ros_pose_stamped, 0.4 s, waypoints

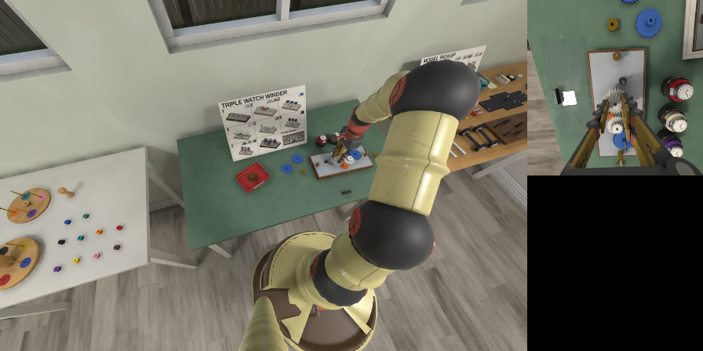R 534 -230 84, 0 0 -100, 99 14 0, 24. Base. Camera 42 182 887, 47 -4 -88, -9 -100 0
pose: {position: {x: 0.5343, y: -0.2304, z: 0.0844}, orientation: {x: -0.654, y: -0.756, z: 0.001, w: 0.000}}
gripper: {position: 0.0241}
base: {forward: 0.0000, left: 0.0000, turn_left: 0.000}

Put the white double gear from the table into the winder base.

pose: {position: {x: 0.5355, y: -0.2299, z: 0.0815}, orientation: {x: -0.654, y: -0.756, z: 0.002, w: 0.000}}
gripper: {position: 0.0185}
